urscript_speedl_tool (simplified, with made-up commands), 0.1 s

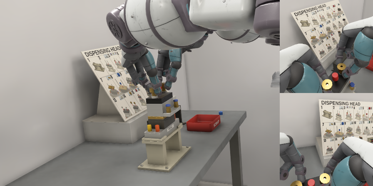R 55 172 1053, -36 91 -20, -47 1 88, 12, tips 21 35 154, 23 80 155, 9 55 93. L 16 173 986, 35 92 20, 48 1 -88, 12, tips 21 -35 153, 23 -81 155, 8 -54 92. Camera 404, -2 18 98, 99 11 0

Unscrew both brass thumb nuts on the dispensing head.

right: speedl(in_tool([0.004, -0.004, 0.002, -0.21, -0.01, 0.44]), a=5)
right: rq_move(230)
right: set_thumb([0.000, 0.000, 0.000])
right: set_index([0.000, 0.000, 0.000])
right: set_middle([0.000, 0.000, 0.000])
left: speedl(in_tool([-0.001, 0.001, -0.001, -0.20, -0.01, 0.42]), a=5)
left: rq_move(236)
left: set_thumb([0.000, 0.000, 0.000])
left: set_index([0.000, 0.000, 0.000])
left: set_middle([0.000, 0.000, 0.000])
